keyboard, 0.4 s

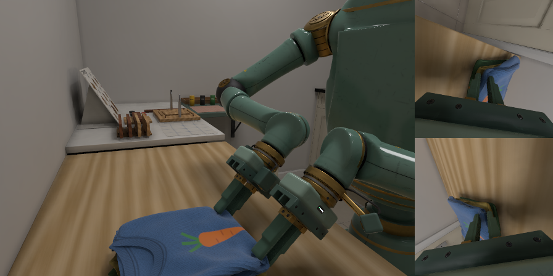R 39 286 460, -63 70 -33, 63 71 31, 16. L 95 288 341, -65 70 -28, -63 -71 -31, 16. Base. Camera 347, 0 29 96, 100 -2 0

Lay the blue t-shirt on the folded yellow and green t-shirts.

R> d1 r1 z14 L> d2 r1 z14
